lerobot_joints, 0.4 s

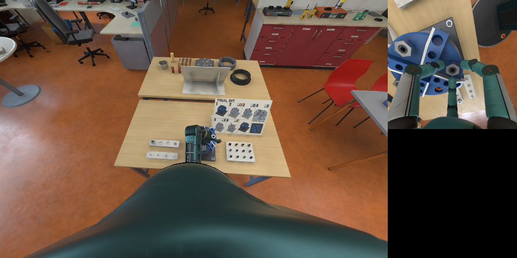R joints 6 6 103 -31 -84 -131, 444 -94 204, -1 0 -100, -52 85 0, 38, tips 0 -27 152, 24 14 152, -24 14 153. Torso joints 843. Camera 99 -6 964, 52 -5 -85, -9 -100 0
{"j1.pos": 5.7, "j2.pos": 6.0, "j3.pos": 103.1, "j4.pos": -31.3, "j5.pos": -83.6, "j6.pos": -130.9, "grip.pos": 26, "thumb_x.pos": 0.0, "thumb_y.pos": -27.3, "thumb_z.pos": 152.5, "index_x.pos": 23.8, "index_y.pos": 13.7, "index_z.pos": 152.2, "middle_x.pos": -23.9, "middle_y.pos": 13.8, "middle_z.pos": 152.7, "t1.pos": 843.3}

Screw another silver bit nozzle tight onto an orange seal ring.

{"j1.pos": 8.7, "j2.pos": 3.5, "j3.pos": 106.2, "j4.pos": -20.9, "j5.pos": -75.5, "j6.pos": -148.4, "grip.pos": 26, "thumb_x.pos": 0.0, "thumb_y.pos": -26.7, "thumb_z.pos": 152.5, "index_x.pos": 24.5, "index_y.pos": 13.6, "index_z.pos": 152.2, "middle_x.pos": -24.0, "middle_y.pos": 13.7, "middle_z.pos": 152.8, "t1.pos": 843.3}
